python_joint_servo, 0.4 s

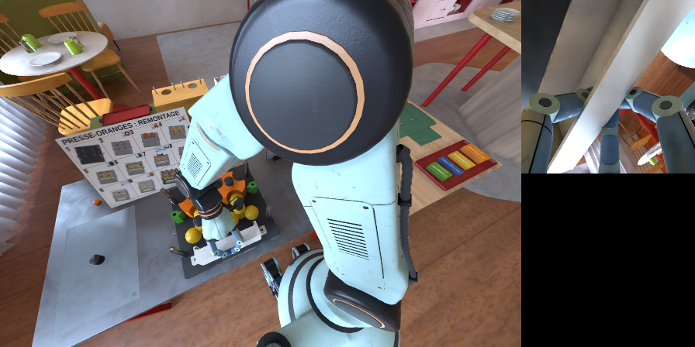R joints -39 18 125 14 57 -152, 153 234 927, -52 -4 -85, -86 0 52, 5, tips 0 -13 145, 7 6 144, -7 6 144. Torso joints 255. Base. Camera 38 184 1489, 49 -21 -85, -38 -92 0
arm.servo_j([-0.675, 0.311, 2.188, 0.253, 0.989, -2.653])
arm.gripper.move(0.005)
arm.move_thumb(0.000, -0.013, 0.145)
arm.move_index(0.007, 0.006, 0.144)
arm.move_middle(-0.007, 0.006, 0.144)
torso.move(0.255)
base.move(0.000, 0.000, 0.000)

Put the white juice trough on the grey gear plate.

arm.servo_j([-0.674, 0.320, 2.191, 0.254, 0.976, -2.657])
arm.gripper.move(0.000)
arm.move_thumb(0.000, -0.007, 0.143)
arm.move_index(0.002, 0.001, 0.141)
arm.move_middle(-0.003, 0.001, 0.141)
